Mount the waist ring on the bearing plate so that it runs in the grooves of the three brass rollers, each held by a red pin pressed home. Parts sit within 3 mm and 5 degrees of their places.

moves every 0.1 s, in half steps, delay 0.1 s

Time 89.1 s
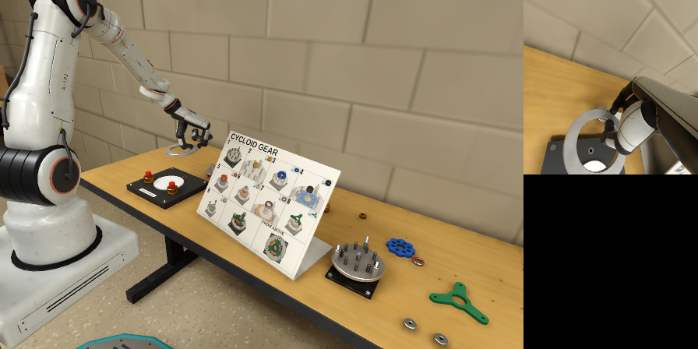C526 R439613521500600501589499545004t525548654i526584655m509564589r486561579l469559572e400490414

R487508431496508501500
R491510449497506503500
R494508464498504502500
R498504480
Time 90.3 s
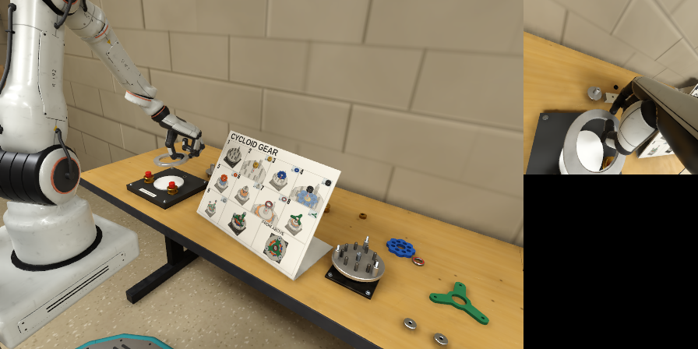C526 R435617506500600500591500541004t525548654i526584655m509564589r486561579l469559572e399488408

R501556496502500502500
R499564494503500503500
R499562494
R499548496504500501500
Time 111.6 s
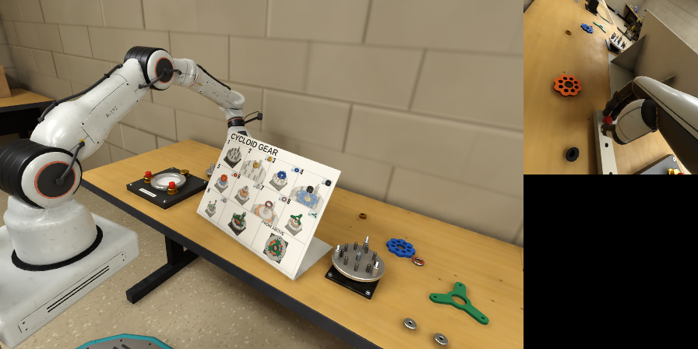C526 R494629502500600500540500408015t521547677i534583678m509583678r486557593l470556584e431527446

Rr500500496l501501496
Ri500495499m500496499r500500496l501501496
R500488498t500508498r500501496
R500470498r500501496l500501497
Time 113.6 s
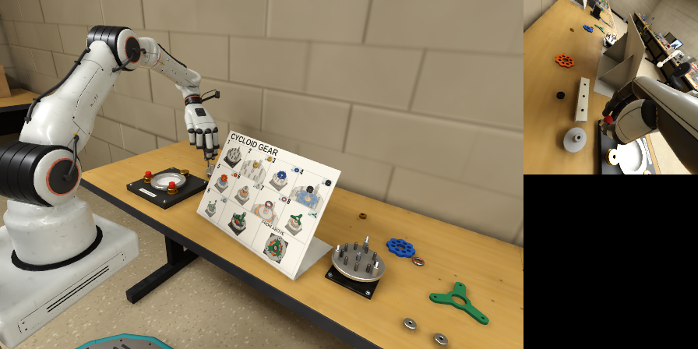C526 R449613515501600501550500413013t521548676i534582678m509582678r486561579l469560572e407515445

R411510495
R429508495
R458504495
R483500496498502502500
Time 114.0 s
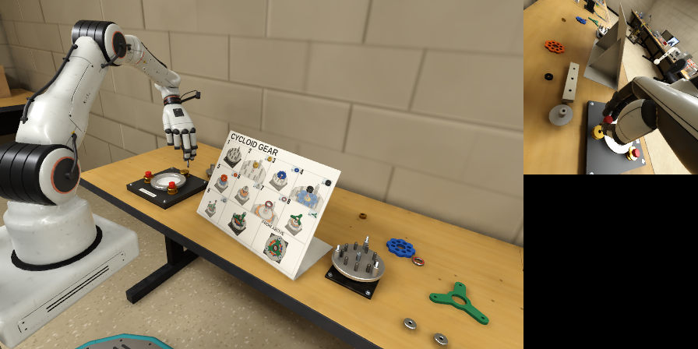C526 R432614515501600501549500413013t521548676i534582678m509582678r486561579l469560572e402514445

R497500497
hold
hold
hold
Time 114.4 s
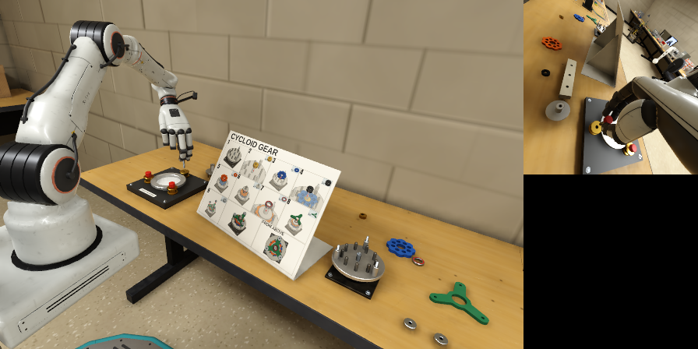C526 R430615515500600500548500412013t521548676i534582678m509582678r486561579l469560572e401515445

R500508500
R501520504
R500520502
R500512500
R500510498
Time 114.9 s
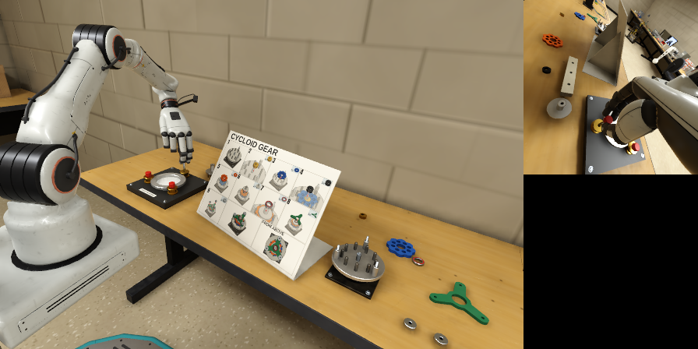C526 R430619516500600500548500412013t521548676i534582678m509582678r486561579l469560572e401517447

R502510498
hold
R502500498
hold
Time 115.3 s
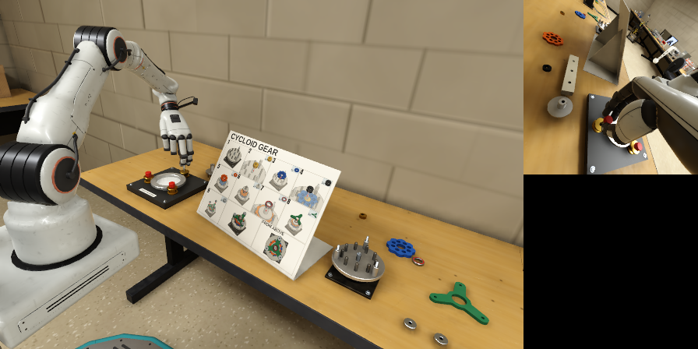C526 R430621516500600500548500412013t521548676i534582678m509582678r486561579l469560572e401517447

hold
R501502496
R501508496
R501510496
R501510496
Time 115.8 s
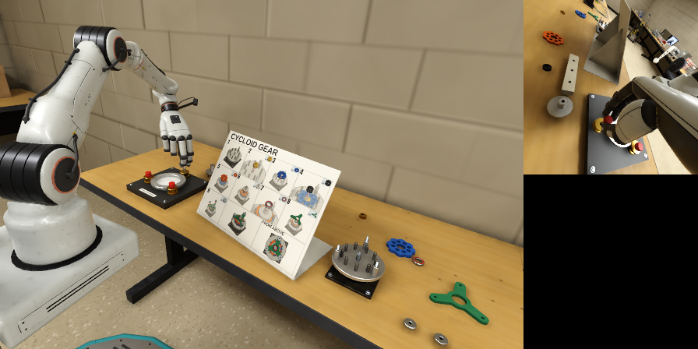C526 R430622516500600500548500412013t521548676i534582678m509582678r486561579l469560572e401518448

hold
Ri498495498
R502500498
hold
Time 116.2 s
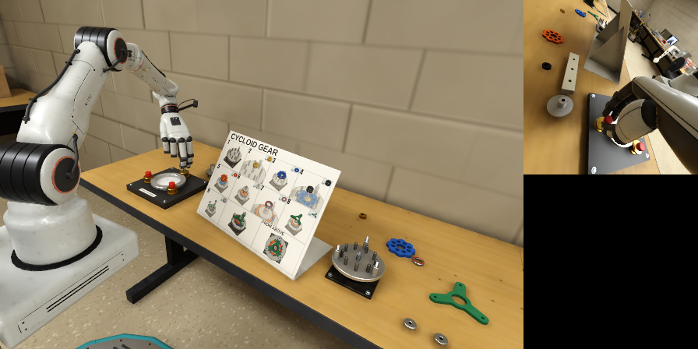C526 R430623515500600500548500412013t521548676i533582678m509582677r486561579l469560572e401518448

Rt501506499i499496499m500497499
Rt500502500i500499500m500499500
Rt500499500i500501500m500501500
Ri500501500m500502500
Rt500498500i500502500m500502500
Rt500498500i500503500m500503500
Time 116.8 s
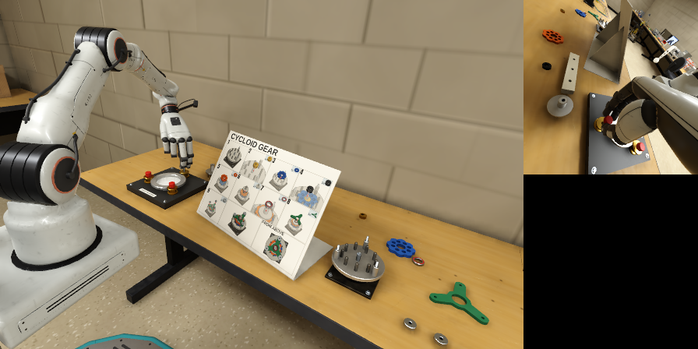C526 R430623515500600500548500412016t521546676i533583678m509584678r486561579l469560572e402518448

Rt500494500i500508500m500507500r500499502l500499502
Rm500507500r500500505l500500504
Rt500497500r500497508l500498505
Ri500502500r500498504l501497508
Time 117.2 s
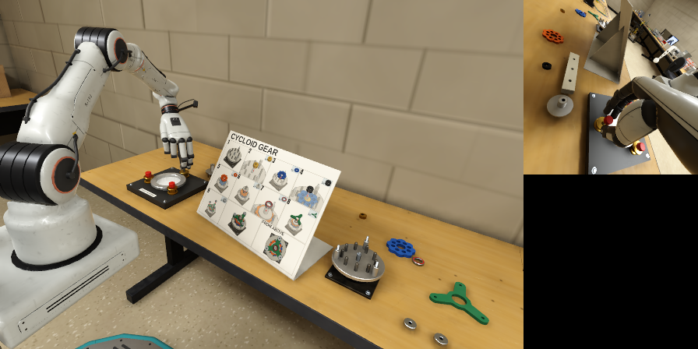C526 R430623515500600500548500412028t521541676i533590678m509590678r486561582l469559574e402518448

R502494498r500496506
R502476498r500497505l501500502
R503460495l501500502
R508462480r500500503
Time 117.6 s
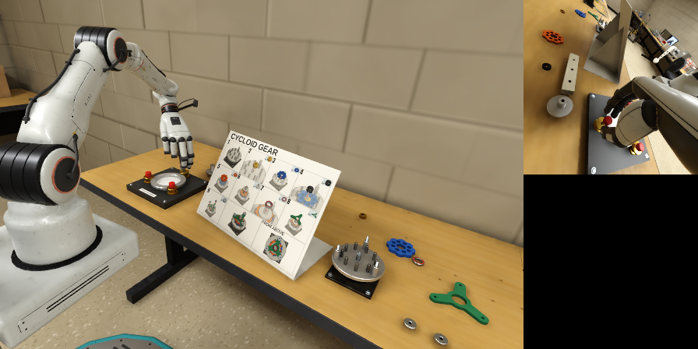C526 R430620515500600500548500412030t521541676i533592678m509592678r486556591l469557581e401516446

R515480466r500501502l501499503
R516500470l500499502
R508514482r500501501
R504520491
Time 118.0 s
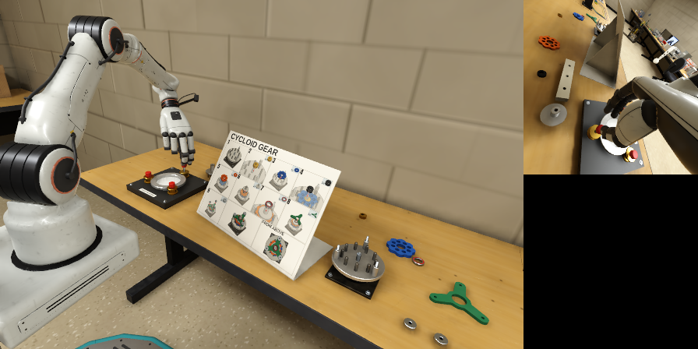C526 R432617510500600500548500412030t521541676i533592678m509592678r486556593l470556584e402512443

R503520495
R502522498
R499528496t501500501
R501534494
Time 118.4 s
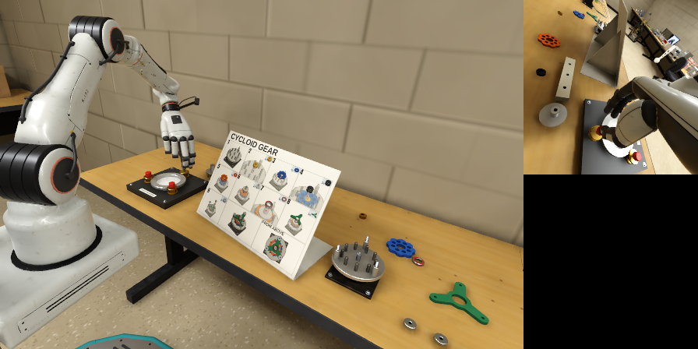C526 R433620510500600501548501412029t521542676i533592678m509592678r486557594l469555585e403513443

R501532494
R501522496t500498501
hold
hold
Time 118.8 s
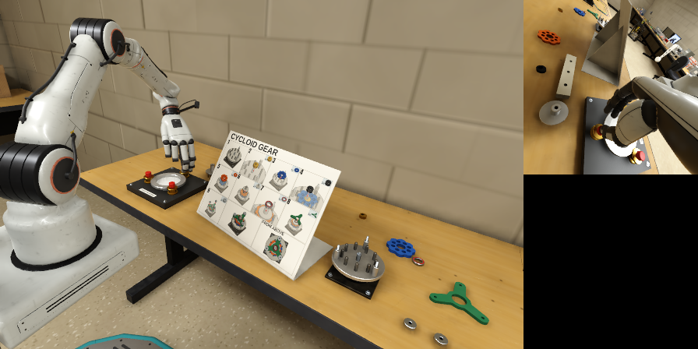C526 R433623510500600502548502412028t521543676i533592678m509592678r486557594l469555585e403513444

R501516494
R501512494t501493501i500503500m500503500
R501492494t501486501i500508500m500508500
R501464494t501480500i500512500m500512500
R496430491t500486500
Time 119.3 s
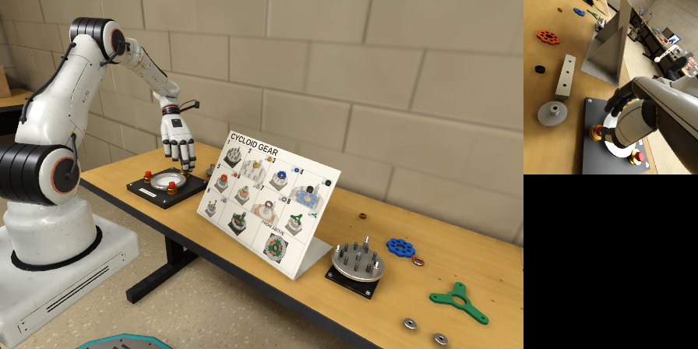C526 R433620510500600501548501412049t522530677i533600678m509600678r486557594l469555585e403512443

R490412482t500497499
R483406471t500503500
R478412464
R481428467
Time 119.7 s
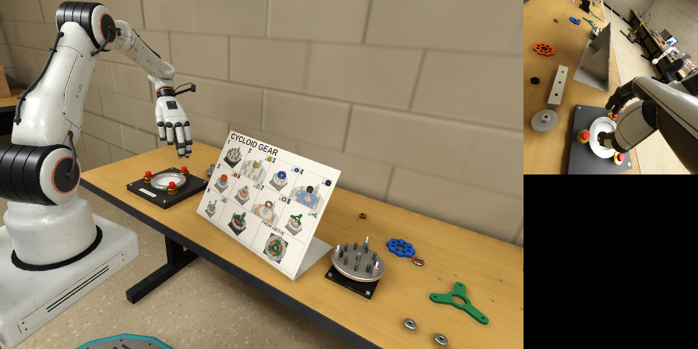C526 R430603505500600501548501412057t522527677i533605678m509605678r486557594l469555585e401505436

R486446474t499501500
R493472485
hold
hold
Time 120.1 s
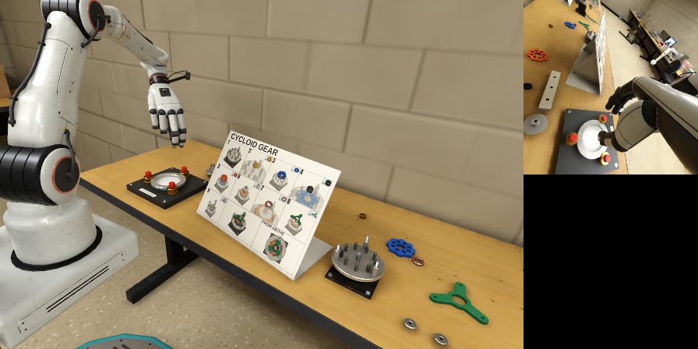C526 R427594501500600500548500412056t521528677i533605678m509605678r486557594l469555585e399500429

hold
hold
hold
hold
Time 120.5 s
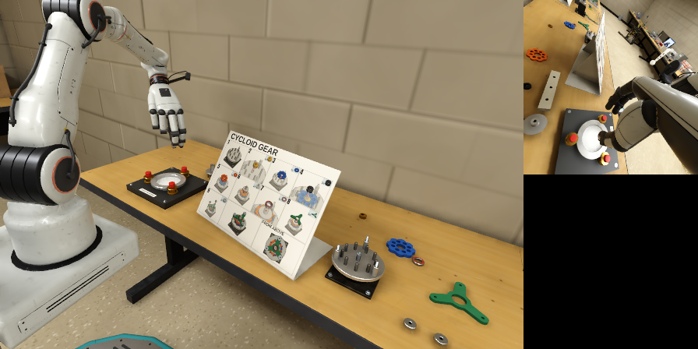C526 R427594501500600500548500412056t521528677i533605678m509605678r486557594l469555585e400500430

hold
hold
hold
hold
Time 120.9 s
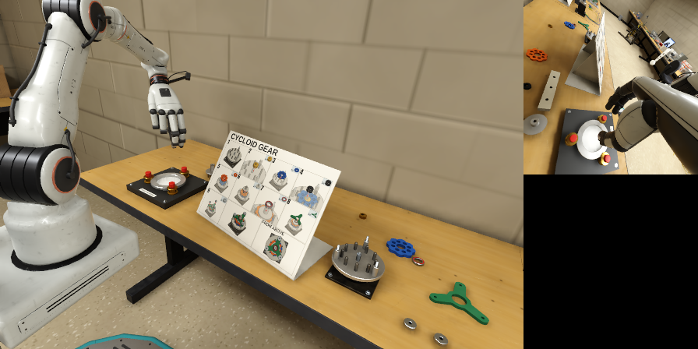C526 R427594501500600500548500412056t521528677i533605678m509605678r486557594l469555585e400500430

hold
hold
hold
hold
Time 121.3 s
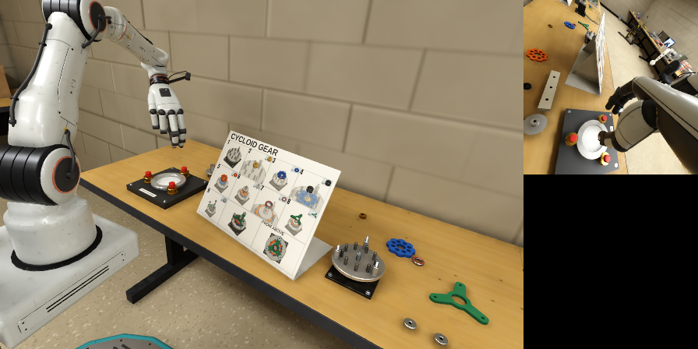C526 R427594501500600500548500412056t521528677i533605678m509605678r486557594l469555585e400500430

done
